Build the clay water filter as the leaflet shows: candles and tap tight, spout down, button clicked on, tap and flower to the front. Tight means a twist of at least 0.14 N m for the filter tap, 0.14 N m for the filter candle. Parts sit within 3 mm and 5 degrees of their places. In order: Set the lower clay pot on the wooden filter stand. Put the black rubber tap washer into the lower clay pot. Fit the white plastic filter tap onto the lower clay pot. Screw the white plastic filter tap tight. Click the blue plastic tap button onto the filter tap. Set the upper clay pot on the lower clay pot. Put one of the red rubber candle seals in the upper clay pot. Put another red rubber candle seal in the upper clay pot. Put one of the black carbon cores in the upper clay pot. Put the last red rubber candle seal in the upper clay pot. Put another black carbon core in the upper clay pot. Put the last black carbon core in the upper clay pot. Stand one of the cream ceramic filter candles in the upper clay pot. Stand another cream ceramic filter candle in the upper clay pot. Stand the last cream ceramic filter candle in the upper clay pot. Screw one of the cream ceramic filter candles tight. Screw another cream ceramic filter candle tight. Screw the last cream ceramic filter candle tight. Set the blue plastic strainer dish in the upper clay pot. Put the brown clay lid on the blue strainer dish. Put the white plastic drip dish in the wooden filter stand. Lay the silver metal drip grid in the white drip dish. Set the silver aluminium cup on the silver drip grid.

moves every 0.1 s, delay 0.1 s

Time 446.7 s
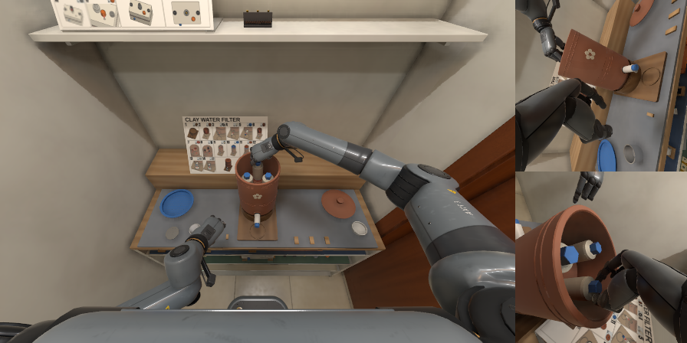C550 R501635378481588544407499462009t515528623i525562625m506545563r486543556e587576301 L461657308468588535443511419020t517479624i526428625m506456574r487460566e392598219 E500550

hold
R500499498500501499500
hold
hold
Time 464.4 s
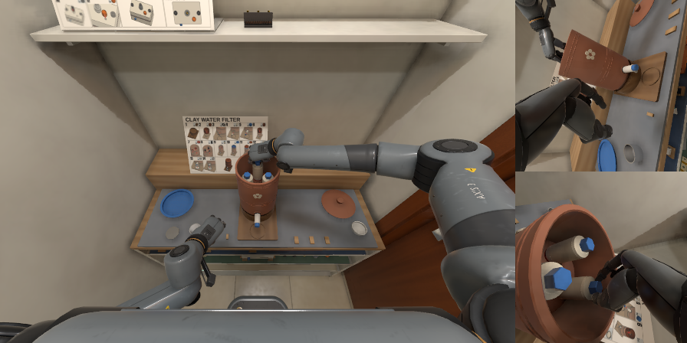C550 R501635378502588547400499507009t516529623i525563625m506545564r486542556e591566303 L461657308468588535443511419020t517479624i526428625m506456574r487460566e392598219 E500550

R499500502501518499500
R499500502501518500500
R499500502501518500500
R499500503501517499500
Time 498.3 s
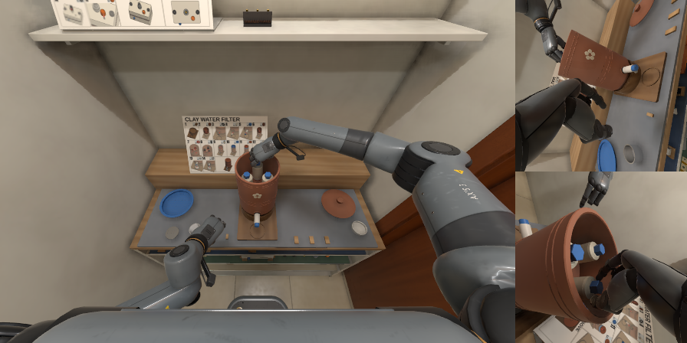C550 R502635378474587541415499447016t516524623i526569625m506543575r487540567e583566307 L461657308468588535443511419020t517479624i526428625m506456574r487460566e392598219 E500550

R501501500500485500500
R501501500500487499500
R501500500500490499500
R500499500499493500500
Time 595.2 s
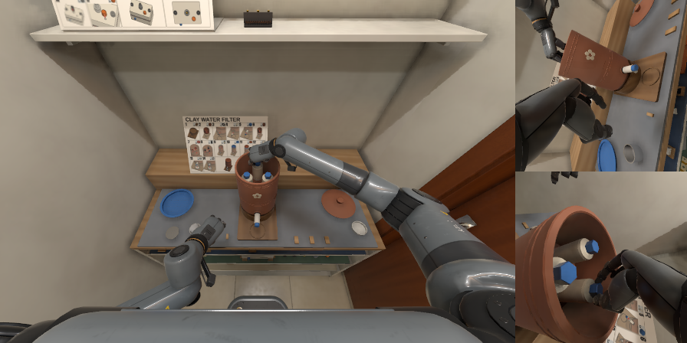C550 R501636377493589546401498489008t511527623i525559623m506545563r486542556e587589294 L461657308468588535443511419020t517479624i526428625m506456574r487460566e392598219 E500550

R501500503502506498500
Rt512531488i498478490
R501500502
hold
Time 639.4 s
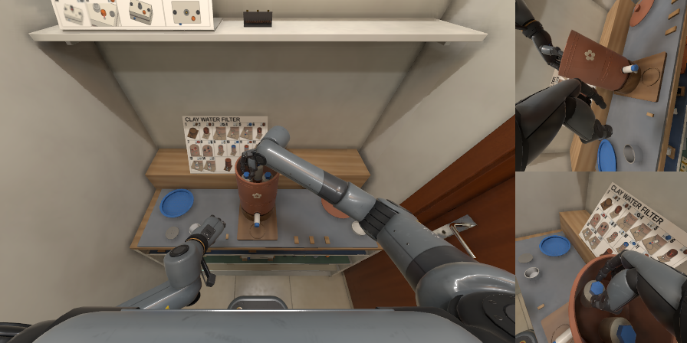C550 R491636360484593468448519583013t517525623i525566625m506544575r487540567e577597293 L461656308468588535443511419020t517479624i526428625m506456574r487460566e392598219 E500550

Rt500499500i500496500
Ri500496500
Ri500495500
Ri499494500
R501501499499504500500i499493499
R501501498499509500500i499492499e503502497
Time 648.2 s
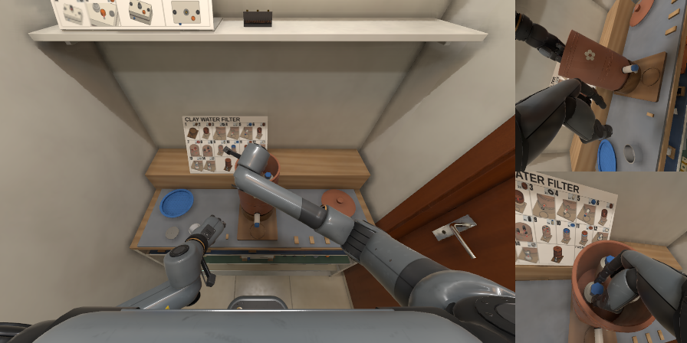C550 R491635359463593500549519585010t515525624i525560626m506545563r487542557e566608284 L461656308468588535443511419020t517479624i526428625m506456574r487460566e392598219 E500550

hold
hold
Rt504513497i499485494
Rt501504499i499495498
Rt500499500i500501500
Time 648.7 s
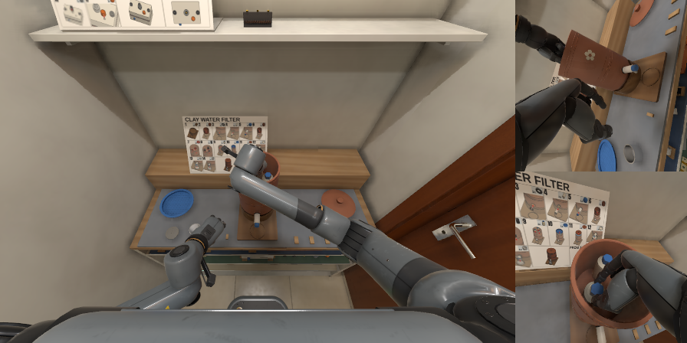C550 R491636359464593502553518583011t515525624i525561626m506545563r487542557e565608284 L461657308468588535443511419020t517479624i526428625m506456574r487460566e392598219 E500550

Rt500498500i500501500
R500503499t500498500i500502500
Rt500497500i500502500
Rt501495500i501506499m500500502r500499502
R500502499t501495500i501511499m500500506r500499505
Rt501499500i501511498m500498507r500498506
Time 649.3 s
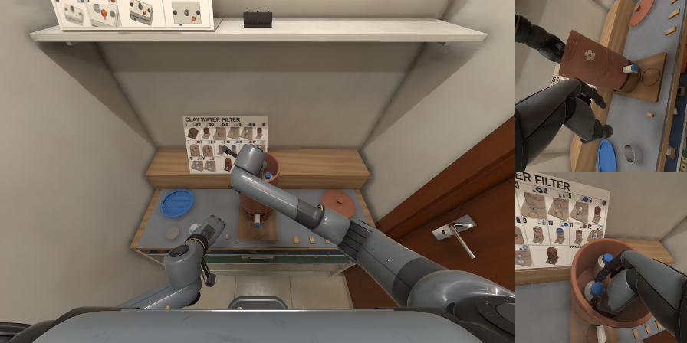C550 R491636358464593502553519583019t516520624i525567625m506545565r487541559e565608284 L461657308468588535443511419020t517479624i526428625m506456574r487460566e392598219 E500550

Rt501501500i501505499m500499508r500499506
R499500500500499501500t501502500i500499500r500499505
R500500500500495500500i500497501m500501504
R500499501500491500500r500500502
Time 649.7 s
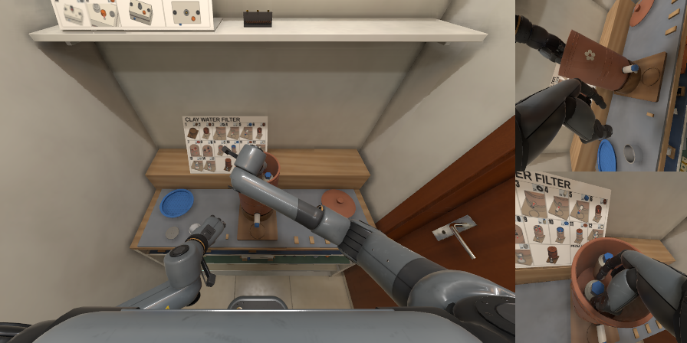C550 R491636358464593500550519584019t517522624i526571625m506544573r487540566e566608284 L461657308468588535443511419020t517479624i526428625m506456574r487460566e392598219 E500550

R500499502500487500500t500501500i500498500
R501500502500483500500t500502500m500500501
R500500501500482500500
R500499502500482500500t500501500
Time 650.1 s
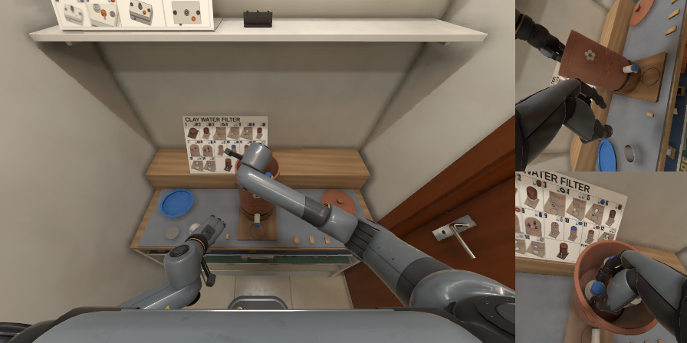C550 R491636359465593492529519594017t517523624i526569625m506544575r487540566e570607285 L461657308468588535443511419020t517479624i526428625m506456574r487460566e392598219 E500550

R500499502500482501500
R500500501500482501500
R500500501500482500500e512492506
R499500502500483500500
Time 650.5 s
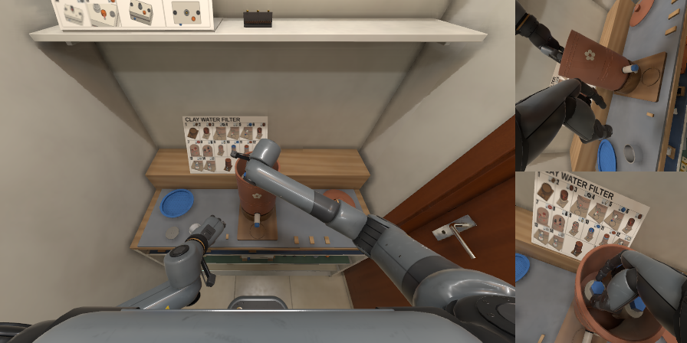C550 R491636359469593482502519598017t517523624i526569625m506544575r487540566e575604287 L461656308468588535443511419020t517479624i526428625m506456574r487460566e392598219 E500550

R500500502500483500500
R500499502500482501500
R499499502500482501500
R499499501500482500500
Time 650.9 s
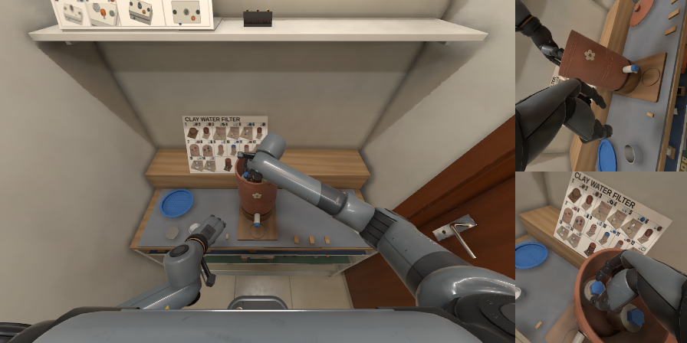C550 R491636359475593475475519595017t517523624i526569625m506544575r487540566e578600289 L461656308468588535443511419020t517479624i526428625m506456574r487460566e392598219 E500550

R499500501500483500500
R499500501500483500500
R499500501500486500500
R499500501500490500500
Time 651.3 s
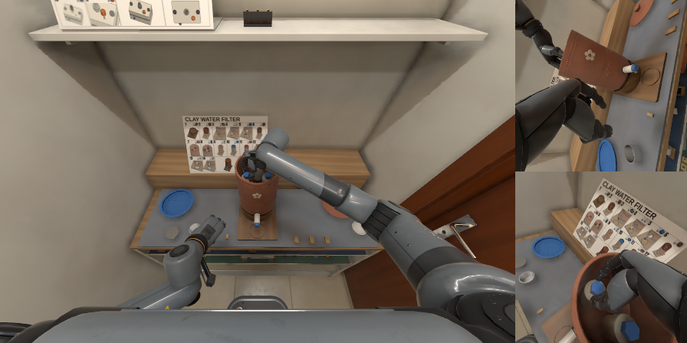C550 R491636360482593469452519586017t517523624i526569625m506544575r487540566e578596292 L461656308468588535443511419020t517479624i526428625m506456574r487460566e392598219 E500550

hold
R500499499500499501500
R500499499
R500500500500500500500t500505500i500495500
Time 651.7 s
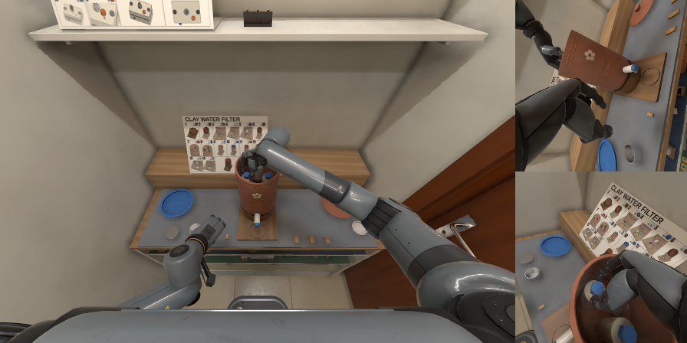C550 R491636360483593468448519583017t517523624i526569625m506544575r487540566e578596293 L461656308468588535443511419020t517479624i526428625m506456574r487460566e392598219 E500550

hold
Rt500505500i500495500
Rt500499500i499494500
Ri499493500
Ri499492499
R501501499500502500500i499490499
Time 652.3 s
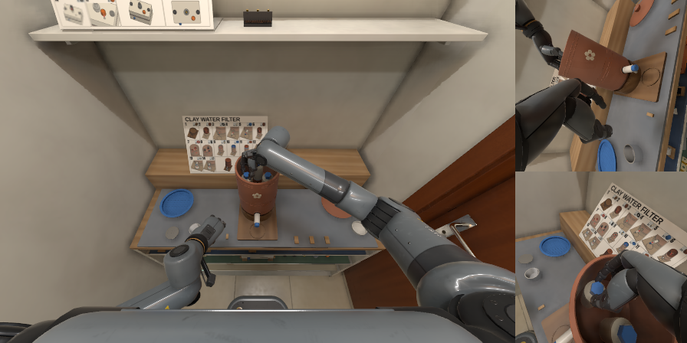C550 R491636360483593469448519583014t517524624i525564626m506544575r487540566e578596293 L461656308468588535443511419020t517479624i526428625m506456574r487460566e392598219 E500550

R501501498499507500500i499490499
R502501498499512499500i499490499
R503501497500515499500t501503499i499489498
R503501497500517500500t501509499i499488496m500500499
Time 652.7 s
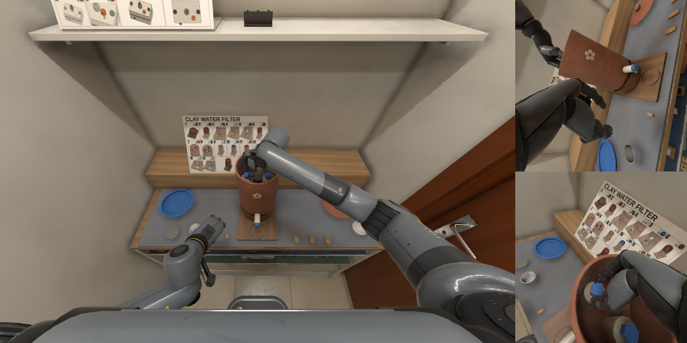C550 R491635360479593471459519589013t516523624i525561627m506544575r487540566e578598291 L461656308468588535443511419020t517479624i526428625m506456574r487460566e392598219 E500550

R502502497499518500500t502514497i499483493m500500497r500500497
R502502497499519499500t502517496i498480491e497506494
R502502496499519499500m500500497r500500497e497506495
R502502496499518499500t503517496i498479492m500500497r500500497
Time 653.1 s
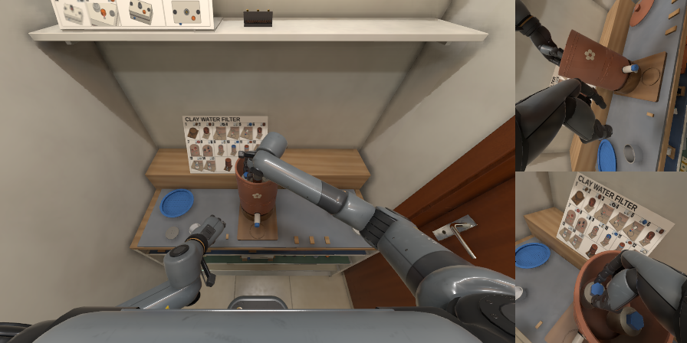C550 R491636360472593478485519597010t515525624i525560626m506544572r487540564e577601288 L461657308468588535443511419020t517479624i526428625m506456574r487460566e392598219 E500550

R502502496499518500500m500500497r500500497
R502503496499518500500t504516496m500500497r500500497
R502503497499518499500
R501503496499518499500t505516496m500500497r500501497
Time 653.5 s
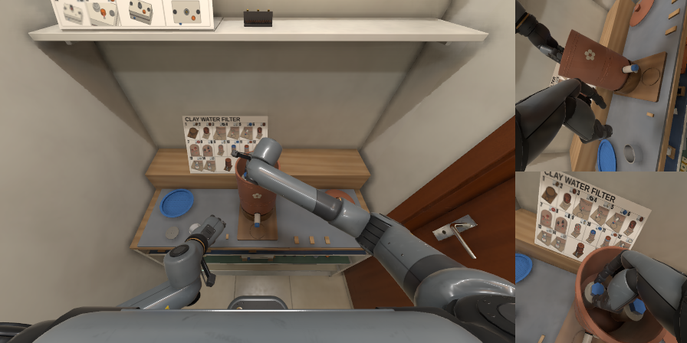C550 R491635359466593487512518598010t514526623i525560627m506544569r487540560e574605286 L461656308468588535443511419020t517479624i526428625m506456574r487460566e392598219 E500550

R501503496499519499500
R501503496498519500500
R501503496498518500500m500500497r500501499
R500503496499516499500
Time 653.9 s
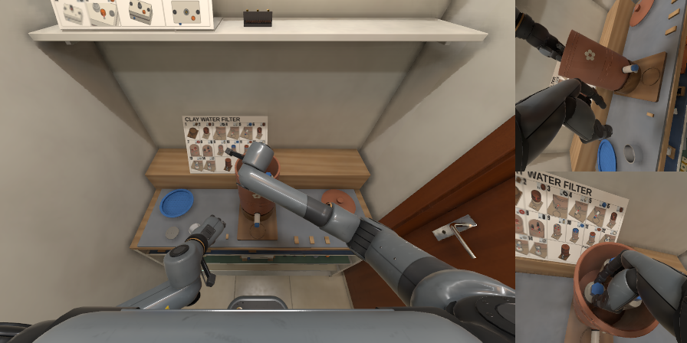C550 R491635359464593496538519590010t515526624i525560627m506544566r487541558e568607284 L461656308468588535443511419020t517479624i526428625m506456574r487460566e392598219 E500550

R500503497499513499500
R500503497498508500500m500501499r500501499
hold
hold
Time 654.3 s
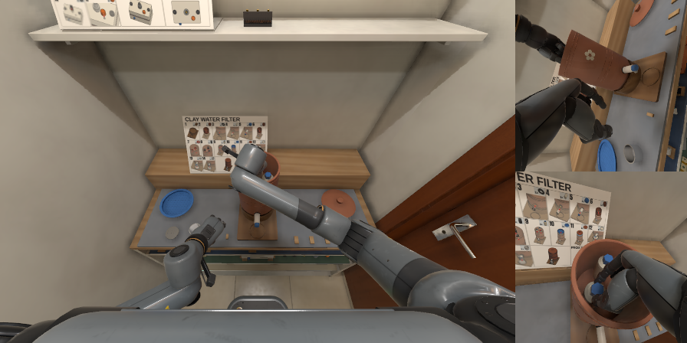C550 R491635359464593502553518583010t515526624i525560627m506545563r486542557e565608284 L461656308468588535443511419020t517479624i526428625m506456574r487460566e392598219 E500550

Rt504512497i499484494
Rt501504499i499495498
Rt500499500i500501500
Rt500499500i500501500
Rt500498500i500502500
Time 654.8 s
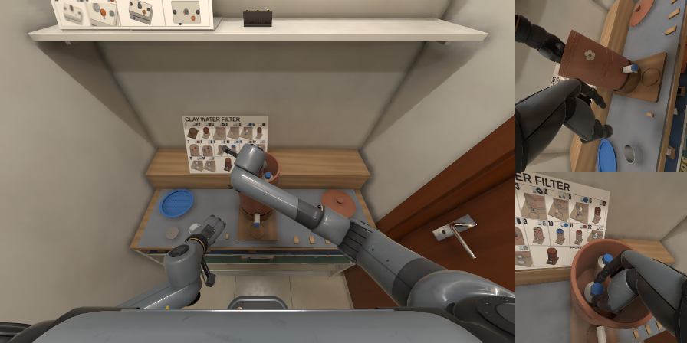C550 R491635359464593502553519583013t515524624i525562627m506545563r486543557e565608284 L461656308468588535443511419020t517479624i526428625m506456574r487460566e392598219 E500550

Rt500497500i500502500
Rt500495500i500506499m500499502r500499502
Rt501495500i501511498m500499506r500499505
Rt501498500m500498507r500499505
Rt502500500i501505499m500499507r500499505
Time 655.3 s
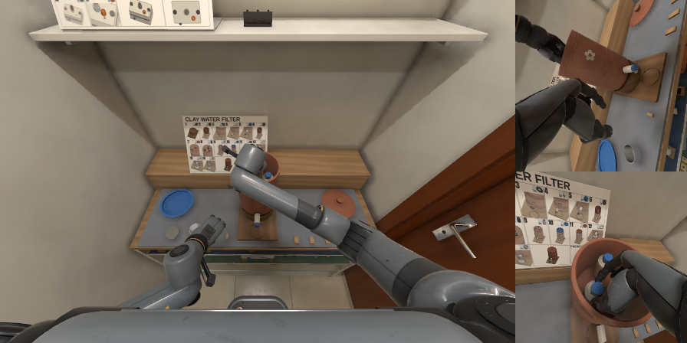C550 R491636358464593501553519583020t515520624i526570625m506544567r487542560e565608284 L461656308468588535443511419020t517479624i526428625m506456574r487460566e392598219 E500550

Ri500499500m500500506r500499505
R500499500500496500500t502501500i500497500r500499505e506496503
R500499501500491500500
R500500501501486500500i500498500
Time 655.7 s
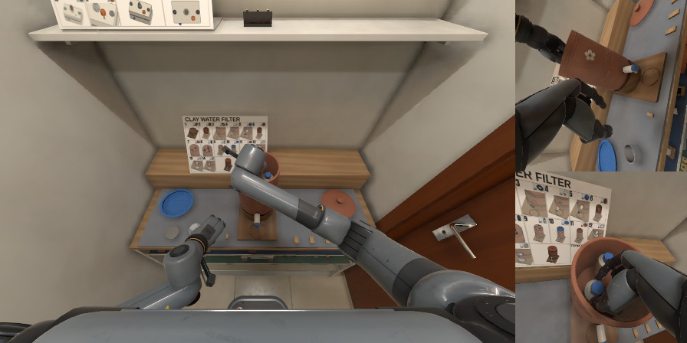C550 R491636358464593499549520585019t517521623i526571625m506543574r487540566e567607285 L461656308468588535443511419020t517479624i526428625m506456574r487460566e392598219 E500550

R500500501501484500500t499500500m500500501
R500500502500483500500t499502500
R500499502500482500500
R500500502500482500500
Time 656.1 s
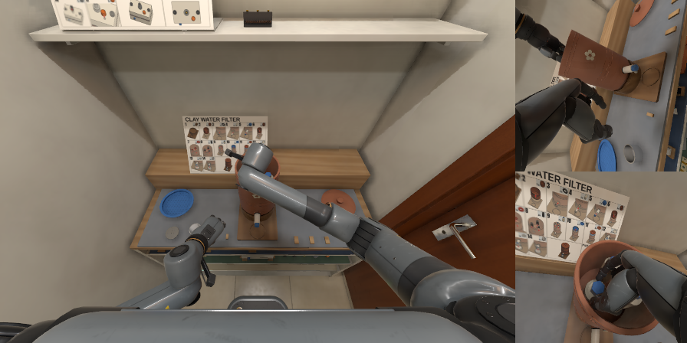C550 R491636359465593491526519595018t517522623i526569625m506544575r487540567e572606286 L461656308468588535443511419020t517479624i526428625m506456574r487460566e392598219 E500550

R500500502500483501500
R500500502500483501500
R500499501500483500500
R500499501500483500500
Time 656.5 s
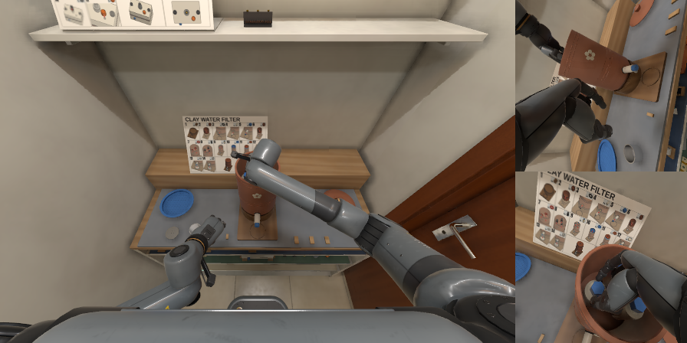C550 R491636359469593482500519598017t517523623i526569625m506544575r487540567e576603287 L461656308468588535443511419020t517479624i526428625m506456574r487460566e392598219 E500550

R499499502500482500500
R499500502500482500500
R499500501500483500500e506489508
R499500501500483500500
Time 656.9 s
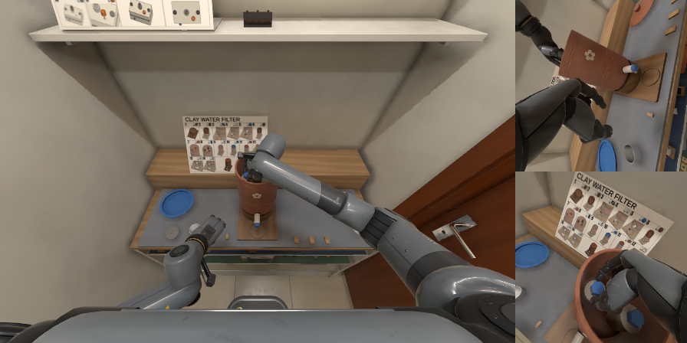C550 R491636359475593474473519594017t517523623i526569625m506544575r487540567e578599290 L461656308468588535443511419020t517479624i526428625m506456574r487460566e392598219 E500550

R499500501500483501500
R499500501500483501500
R499499501500483500500
R499499501500486500500
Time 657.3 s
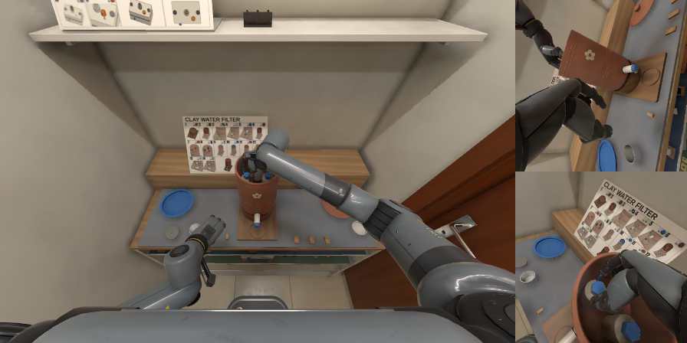C550 R491636360483593469449519584017t517523623i526569625m506544575r487540567e579595294 L461657308468588535443511419020t517479624i526428625m506456574r487460566e392598219 E500550

R499499501500491500500
R500500500499495500500
hold
R500500500500500500500
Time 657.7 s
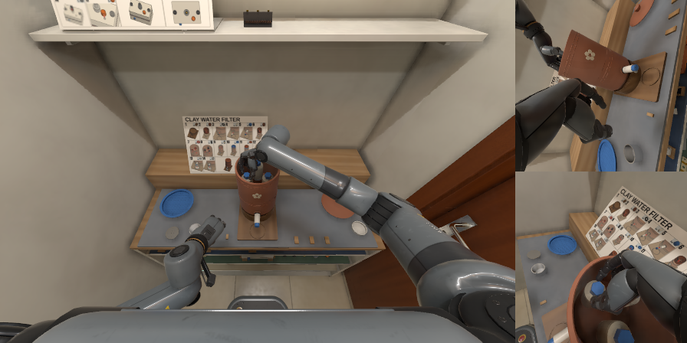C550 R491636360487593466439519577017t517523623i526569625m506544575r487540567e578594295 L461657308468588535443511419020t517479624i526428625m506456574r487460566e392598219 E500550

Rt500502500i500498500
Rt500505500i500496500
hold
Rt500504500i500496500
Rt500499500i499495500
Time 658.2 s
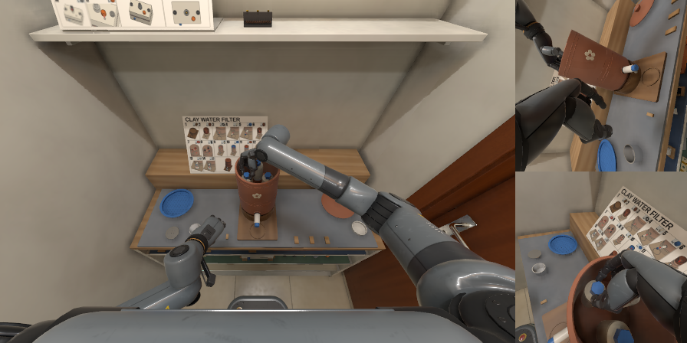C550 R491636360487593467439519577013t516525624i525566625m506544575r487540567e578594295 L461657308468588535443511419020t517479624i526428625m506456574r487460566e392598219 E500550

hold
R500500499500501500500i499494500
R501500499500505500500i499493500
R502501499500509500500i499492499
R502501498500513500500i499490499
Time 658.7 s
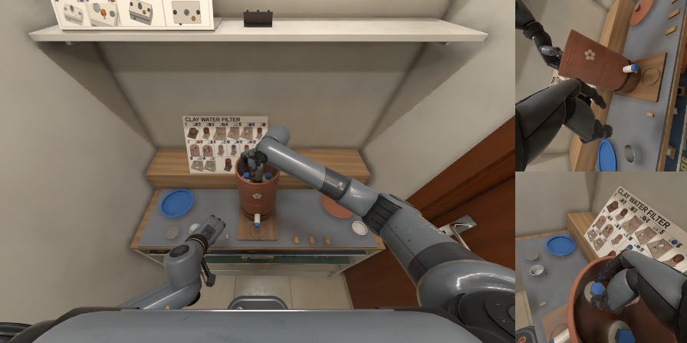C550 R491636360484593468445518581013t516523624i525563626m506544575r487540567e579595294 L461657308468588535443511419020t517479624i526428625m506456574r487460566e392598219 E500550

R502501498499516499500i499489499
R502502498499518499500
R503502498500518500500t501506499i499491497
R503502497500518500500t502512498i499487495m500500498r500500498
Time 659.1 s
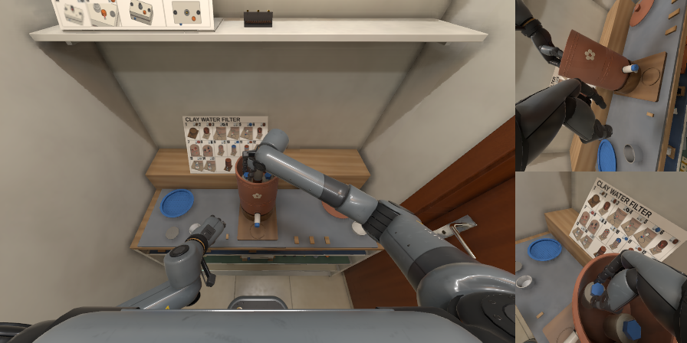C550 R491636360476593473467519593012t516523624i525559627m506544575r487540567e579598291 L461657308468588535443511419020t517479624i526428625m506456574r487460566e392598219 E500550

R503502497500518499500t502517496i498482492m500500497r500500497
R502502497499517499500t502517496i498480492
R502502497499517500500t503518496i498479492m500500497r500500497
R502502497499518500500t504517496m500500497r500500497
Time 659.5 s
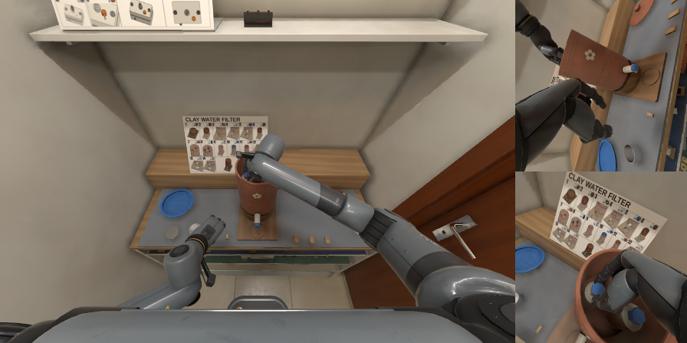C550 R491636359469593480493518598010t515525623i525560627m506544572r487540564e577602288 L461657308468588535443511419020t517479624i526428625m506456574r487460566e392598219 E500550

R502503497499518499500m500500497e493505497
R502503497499518499500m500500497r500500497
R501503496499518499500
R501503496499518499500m500500497r500500497
